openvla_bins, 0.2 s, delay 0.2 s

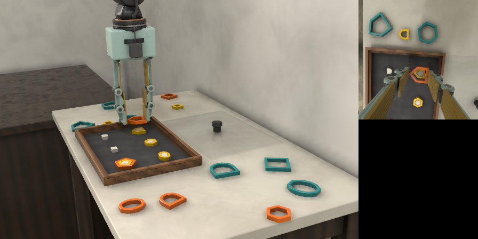R -125 -18 1270, 2 94 33, 94 -13 31, 53. Camera 459, -3 -94 -33

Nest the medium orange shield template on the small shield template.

129 130 129 128 128 128 60
